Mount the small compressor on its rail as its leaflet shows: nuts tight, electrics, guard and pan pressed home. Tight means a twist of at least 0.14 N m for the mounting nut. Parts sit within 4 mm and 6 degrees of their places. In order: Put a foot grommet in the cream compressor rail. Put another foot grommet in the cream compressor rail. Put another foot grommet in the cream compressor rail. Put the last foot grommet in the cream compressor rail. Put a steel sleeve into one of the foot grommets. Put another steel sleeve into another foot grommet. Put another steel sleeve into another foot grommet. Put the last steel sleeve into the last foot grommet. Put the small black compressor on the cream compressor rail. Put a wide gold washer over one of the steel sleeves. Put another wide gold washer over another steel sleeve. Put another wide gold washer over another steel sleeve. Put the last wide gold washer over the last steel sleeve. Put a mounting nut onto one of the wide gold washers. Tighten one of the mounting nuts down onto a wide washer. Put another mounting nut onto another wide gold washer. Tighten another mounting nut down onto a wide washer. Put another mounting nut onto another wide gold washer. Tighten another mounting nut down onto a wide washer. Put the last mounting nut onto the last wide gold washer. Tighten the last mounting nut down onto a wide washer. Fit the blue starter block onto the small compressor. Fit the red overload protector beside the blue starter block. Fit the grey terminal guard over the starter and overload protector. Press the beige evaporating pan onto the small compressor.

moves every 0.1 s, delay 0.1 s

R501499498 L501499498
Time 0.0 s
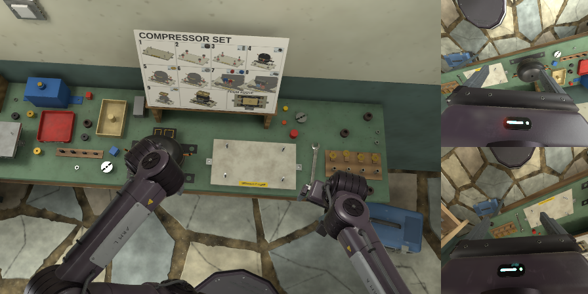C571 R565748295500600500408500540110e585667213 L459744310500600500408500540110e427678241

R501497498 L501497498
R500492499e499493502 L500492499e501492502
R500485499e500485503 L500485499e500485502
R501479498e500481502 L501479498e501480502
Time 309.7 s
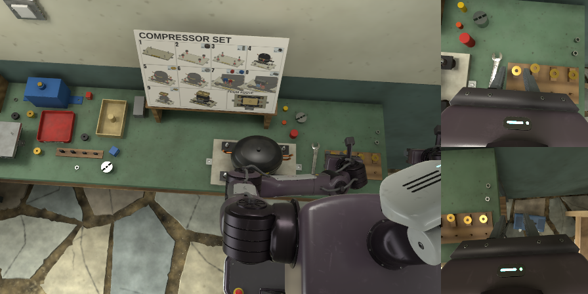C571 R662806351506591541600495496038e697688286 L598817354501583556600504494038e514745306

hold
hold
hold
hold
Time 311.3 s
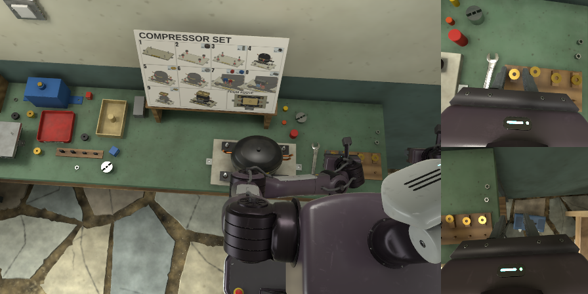C571 R662807352506591541600495496038e697688286 L600823356503582557600500495034e516746305

hold
hold
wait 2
L499500499
hold
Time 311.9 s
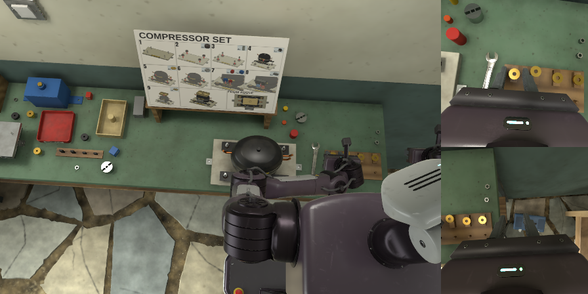C571 R662807352506591541600495496038e697688286 L599824356503582557600500495034e517746305

hold
hold
L499499499500500500497
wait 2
L499499499500500500497
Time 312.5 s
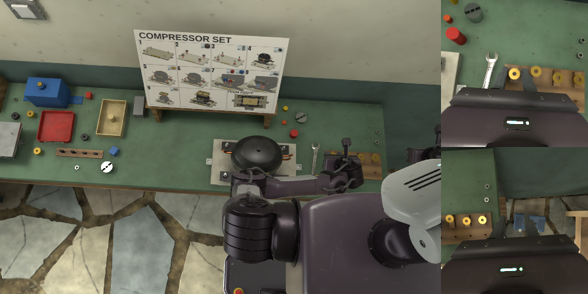C571 R662807352506591541600495496038e697688286 L599824356503582557600500495031e517746305

hold
L499499499500500499497
hold
L498500499501500500497
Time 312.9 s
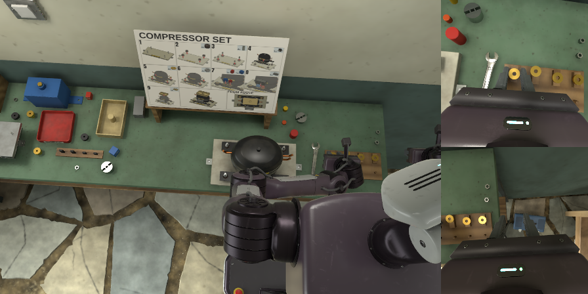C571 R662807352506591541600495496038e697688286 L599824356503582557600499495025e516746305

hold
hold
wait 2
L499493499
L498486499
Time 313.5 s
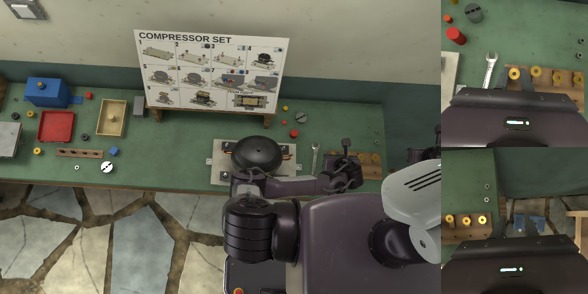C571 R662807352506591541600495496038e697688286 L599824356503582558600500495024e516746306

L498481499500501499500
L496481498500503498500
L491486494499508496500
L485493489499512493500
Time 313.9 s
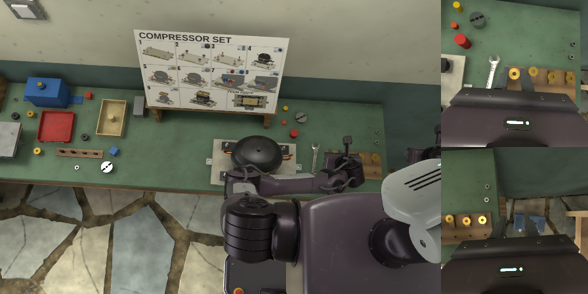C571 R662807352506591541600495496038e697688286 L598816355507582557600497491024e508745306

L481495483498514492500
L479495479497514493500
L477495476497515494500
L475495474496515495500
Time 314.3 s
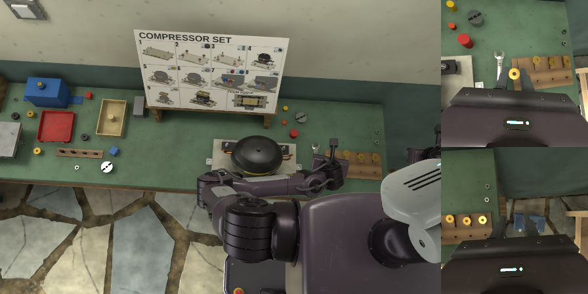C571 R662807352506591541600495496038e697688286 L591814349525582552596487474024e492744303

L472494472495515496500e458487482
L469495470495515497500
L468495469494514498500
L467495470494513498500
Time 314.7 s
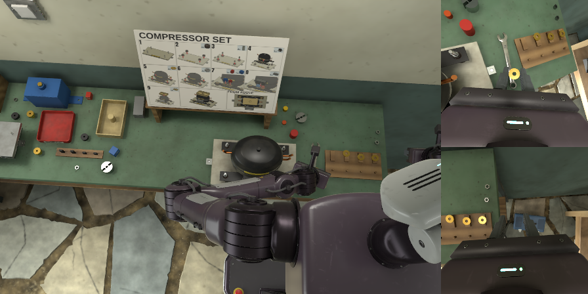C571 R662807352506591541600495496038e697688286 L577812335542583536584478451024e469735294

L467494471494512498500
L466494471493512499500
L465494471494512499500
L465493473494511499500
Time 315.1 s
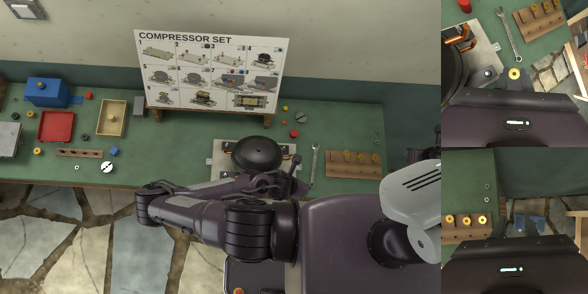C571 R662807352506591541600495496038e697688286 L562809322549585519573471438024e455723290

L464492475494510498500
L463490478496510497500
L462490481498511496500
L461491485499511495500
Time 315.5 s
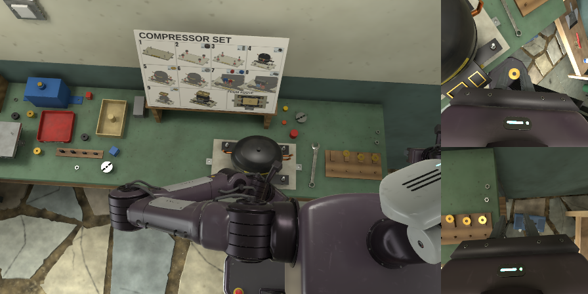C571 R662807352506591541600495496038e697688286 L546805311554584505561464429024e445707285

L461492493502511494500
L462494500506512493500
L464498507509511493500
L467501513511511495500
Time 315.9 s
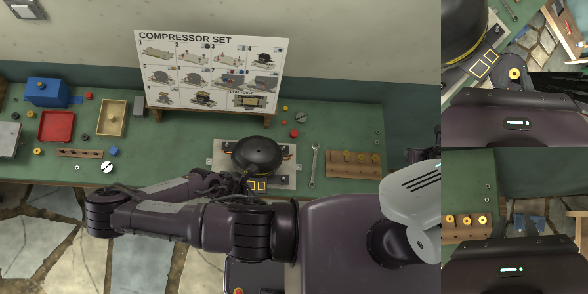C571 R662807352506591541600495496038e697688286 L529802310562578499544464418024e440694281

L469503518512511497500
L469504521512510498500
L469505524512511499500
L469506527512511501500
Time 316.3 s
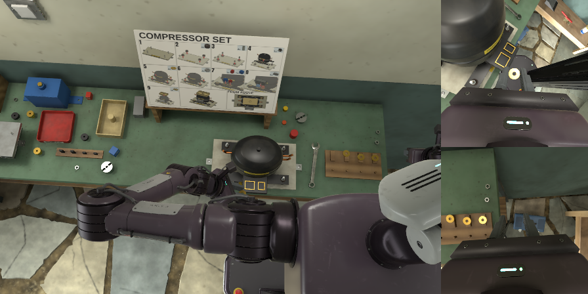C571 R662807352506591541600495496038e697688286 L515804318566575502528478406024e439691280

L471506529511511502500
L472506531510512503500
L476505535508511504500
L480503538507510504500
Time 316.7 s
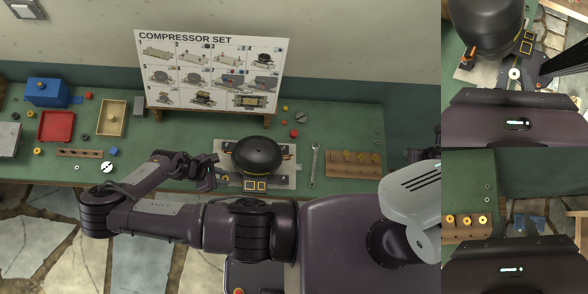C571 R662807352506591541600495496038e697688286 L501806332564577503511495401024e440695284

L487502538506510505500
L495501539504509505500
L506501539502507504500
L514501536500506503500e519517535
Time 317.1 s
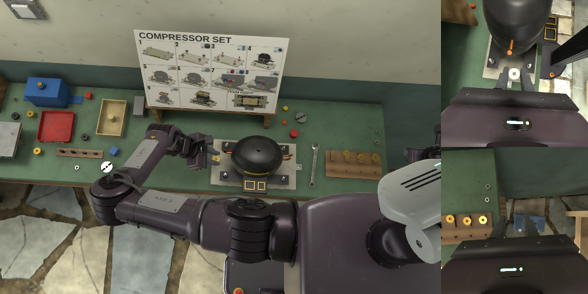C571 R662807352506591541600495496038e697688286 L497807350559581500497503400024e445703294

L518502526498504502500e518513532
L518504517498502501500
L514508508
L508509503
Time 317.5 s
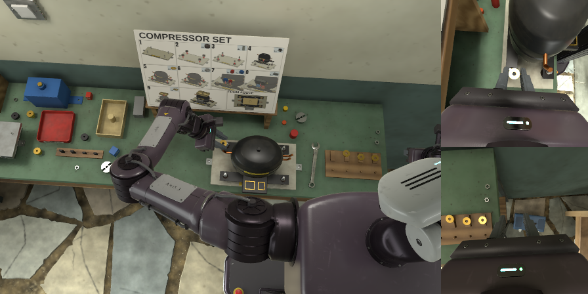C571 R662807352506591541600495496038e697688286 L505809362558582495491500400024e452708305

L503506499
hold
hold
L500500500
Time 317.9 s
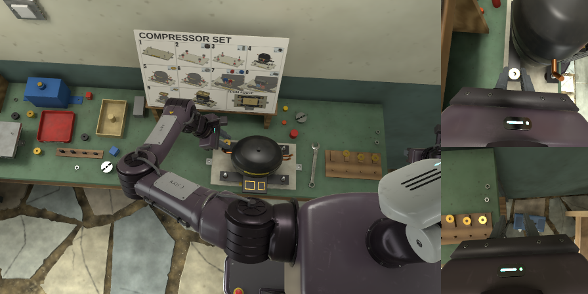C571 R662807352506591541600495496038e697688286 L506812362557582495491500400024e453709305

hold
hold
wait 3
L501499498
hold
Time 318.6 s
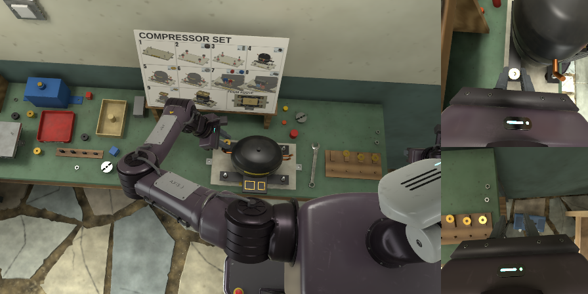C571 R662807352506591541600495496038e697688286 L506812362557582495491500400024e453709305

L500499499
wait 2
L500500499
L500501500
L500502500
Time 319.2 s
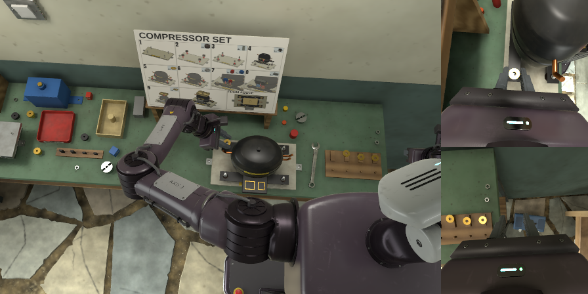C571 R662807352506591541600495496038e697688286 L506812362557582495491500400024e453710306

L501502500
L501503500
L500504499e504500506
L499503499
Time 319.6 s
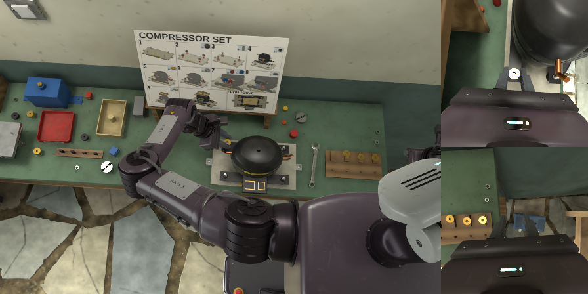C571 R662807352506591541600495496038e697688286 L506813363557582495491500400024e454710306

L499502499
L500502499
L500501499
hold
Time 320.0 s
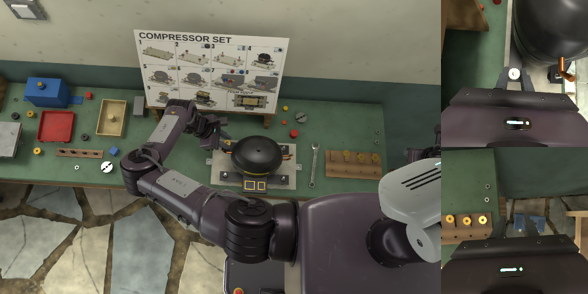C571 R662807352506591541600495496038e697688286 L506815363557582495491500400024e455710307

L500500498
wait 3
L500500498
L500501498
hold
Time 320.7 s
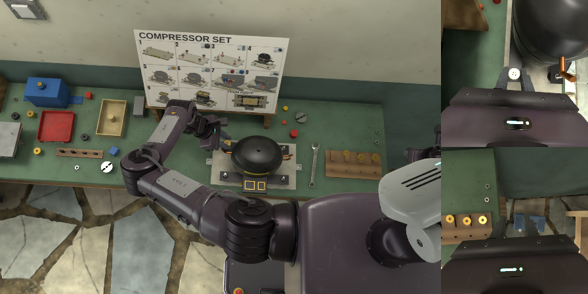C571 R662807352506591541600495496038e697688286 L506815362557582495491500400024e455710307

L500502499
L500503499
L500504498
L500504498
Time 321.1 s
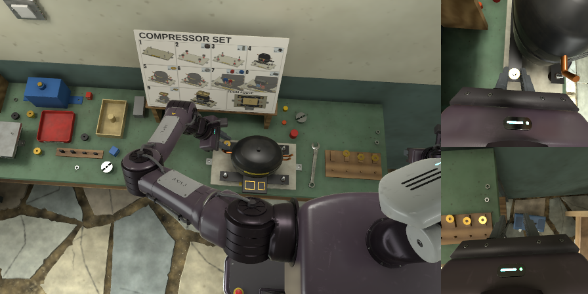C571 R662807352506591541600495496038e697688286 L506817362557582495491500400024e455711307

L500504499
L500504499
L500503499
L500502499
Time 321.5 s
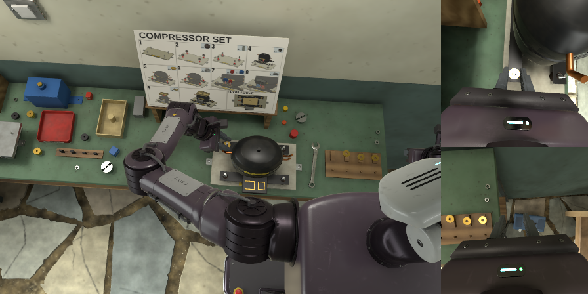C571 R662807352506591541600495496038e697688286 L506819362557582495491500400024e456712308

L500501499
hold
hold
L500502499
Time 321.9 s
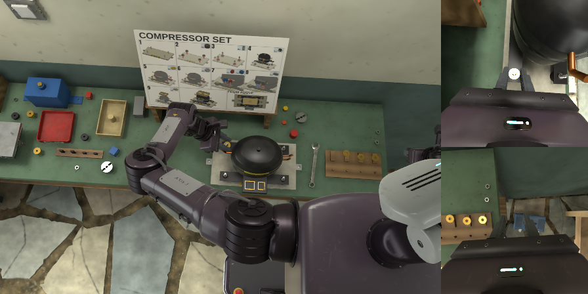C571 R662807352506591541600495496038e697688286 L506819362558582495491500400024e456712308

L500503499500500500510
hold
hold
hold
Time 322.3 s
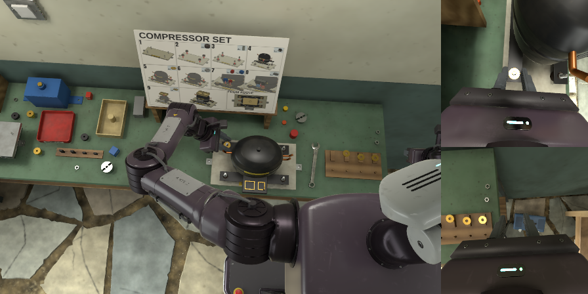C571 R662807352506591541600495496038e697688286 L506820362558582495491500400034e457712309

hold
hold
Le501496505
Le500492508
Le501491508
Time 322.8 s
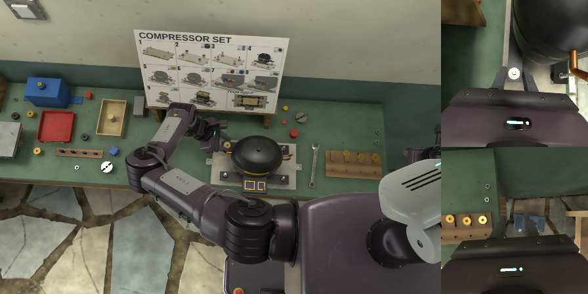C571 R662807352506591541600495496038e697688286 L506820362558582495491500400034e456710310

Le502491508
Le502490509
Le502491509
Le502491509
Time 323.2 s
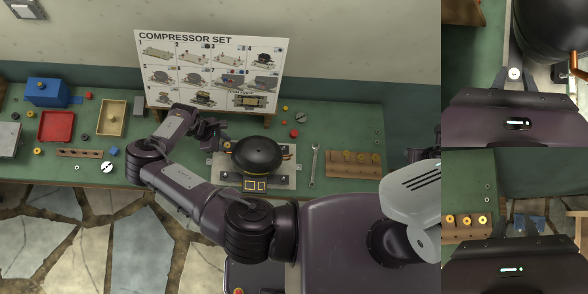C571 R662807352506591541600495496038e697688286 L506820362558582495491500400034e457705313

Le503491509
L498496499
L494491498e497489502
L488483497
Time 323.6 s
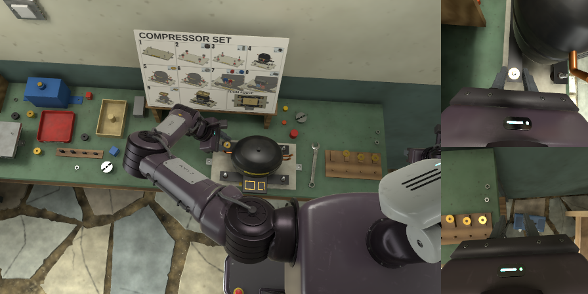C571 R662807352506591541600495496038e697688286 L506819362558582495491500400034e457702315

L484477496500500500500
L482477486496499497500
L481481473490497494500
L483484465487496492500
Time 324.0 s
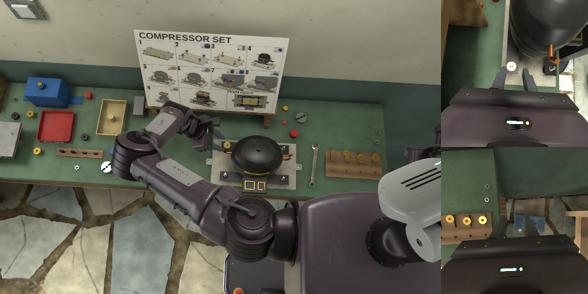C571 R662807352506591541600495496038e697688286 L498810358560580492493496400034e450694310

L488484462487496490500
L495485459487495490500
L502486457487495491500
L511488457488495492500
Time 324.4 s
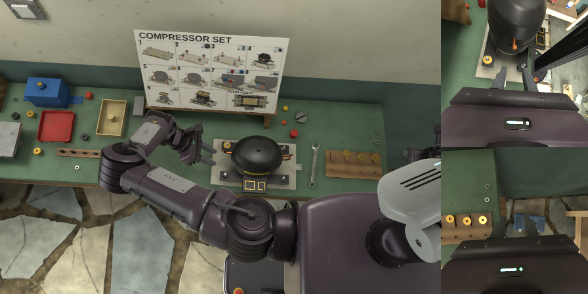C571 R662807352506591541600495496038e697688286 L494803341571568482498477403034e445692301

L519492458490496494500
L526496462493497496500
L532498467495496498500
L537499473497496499500
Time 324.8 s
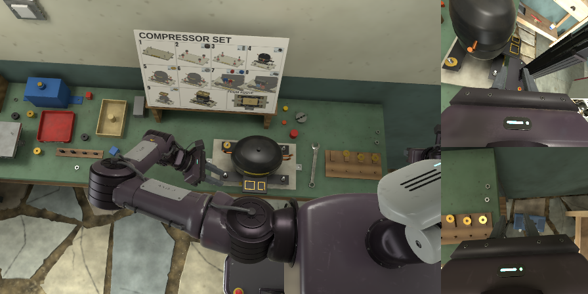C571 R662807352506591541600495496038e697688286 L504800323578559478502464407034e442691293

L540499478499495500500
L542499483500494502500
L544499488501492502500
L545498494502490502500
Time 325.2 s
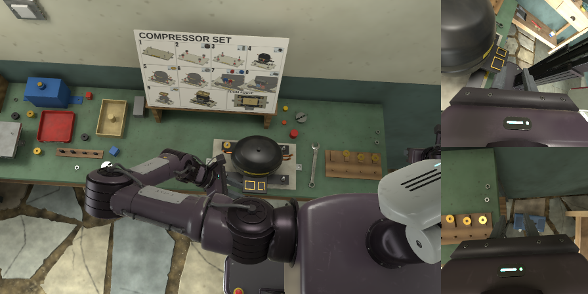C571 R662807352506591541600495496038e697688286 L522800315578560484510462408034e442693291

L545496499502489503500
L544494504502487504500
L542494509502484504500
L537494512501483503500
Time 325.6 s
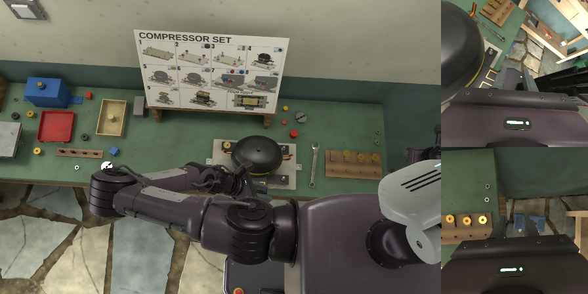C571 R662807352506591541600495496038e697688286 L542798315577564500529466411034e443698293

L533495513501484503500
L529497514501484504500
L526498515501484503500
L524500516501484503500e516520516
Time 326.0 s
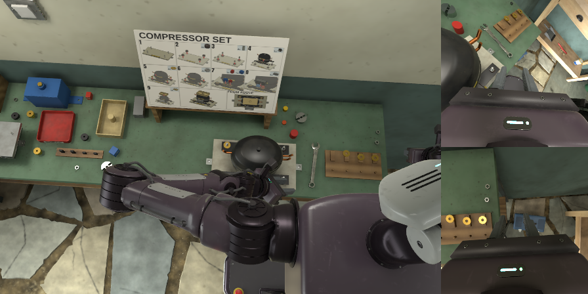C571 R662807352506591541600495496038e697688286 L557797322571568520553468421034e448706298

L523502516500484504500
L522504518500483504500
L522507519500483503500
L524509521501484503500
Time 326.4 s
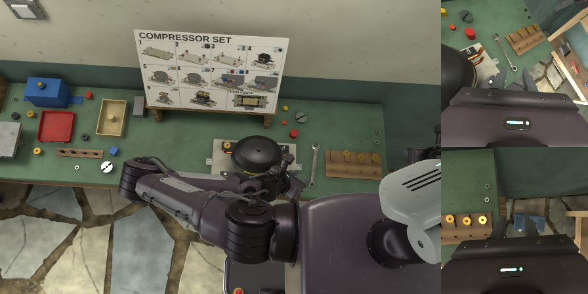C571 R662807352506591541600495496038e697688286 L567798330559572536573472437034e457717305

L526511522501484504500
L528512523501484505500
L530512524502485505500
L532512524502485505500
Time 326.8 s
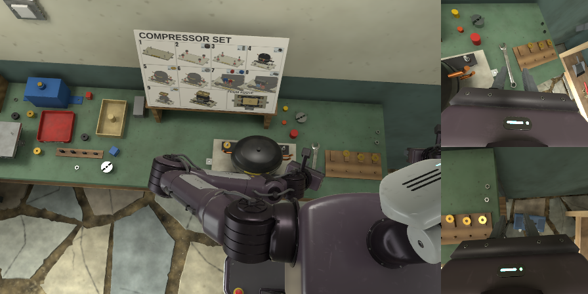C571 R662807352506591541600495496038e697688286 L580804341544574550587478457034e475730311

L533512523501486505500
L534512521501487506500
L535511520501487507500
L536511519499487507500
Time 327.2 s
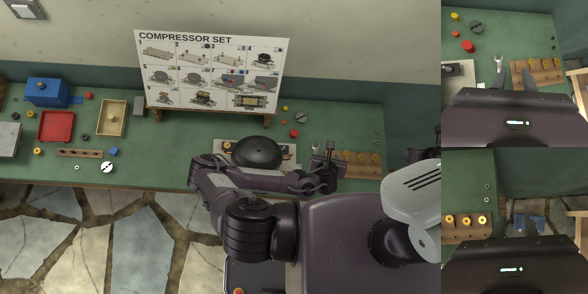C571 R662807352506591541600495496038e697688286 L596810352525577559596486476034e500740313

L536512515497488508500
L529513508497491508500
L520513503497494506500
L510514500497497504500
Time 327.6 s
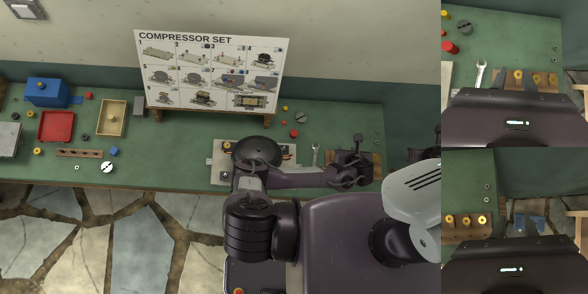C571 R663807352506591541600495496038e697688286 L610816358506581559600498493034e524742310

L502513499
L498509499
hold
hold
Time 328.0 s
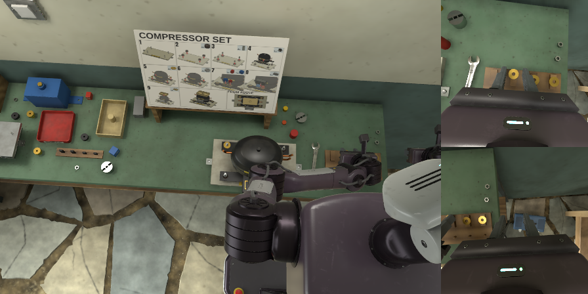C571 R662807352506591541600495496038e697688286 L612821358503582557600500495034e528742308

hold
L499500500
L498502500
L498503500
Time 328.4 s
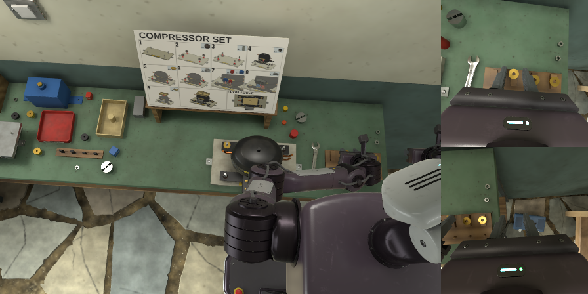C571 R662807352506591541600495496038e697688286 L612821358503582557600500495034e528742308

L498504500
L499504499
L499504499
L499503499
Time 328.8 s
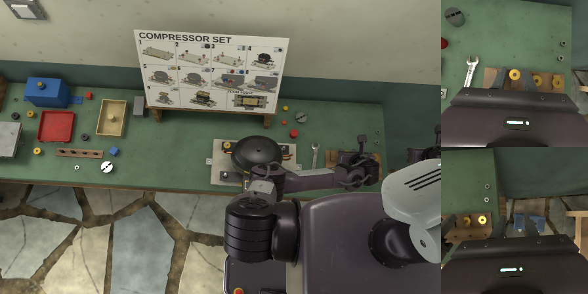C571 R662807352506591541600495496038e697688286 L612823358503582557600500495034e529742308

L499501499
L499500499
hold
hold
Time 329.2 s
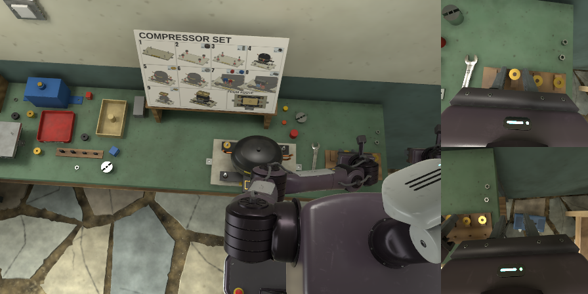C571 R662807352506591541600495496038e697688286 L612824358503582557600500495034e529742307

hold
hold
L498499499
hold
L498499500
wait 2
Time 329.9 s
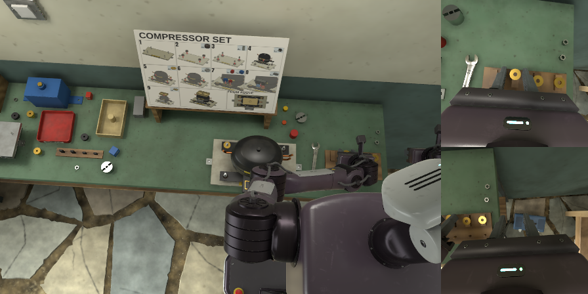C571 R662807352506591541600495496038e697688286 L611824358503582557600500495034e529743308

hold
L499499499501500500497
hold
hold
hold
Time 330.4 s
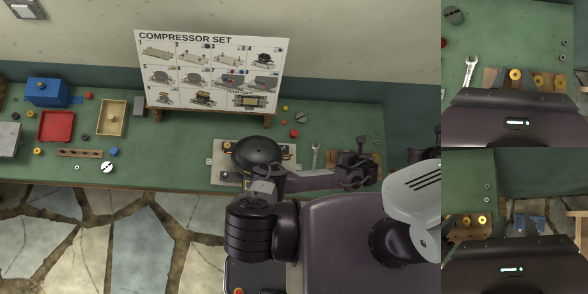C571 R662807352506591541600495496038e697688286 L611824358503582558600500495034e529742308

hold
L499499499500500500497
hold
L499499499500500500497
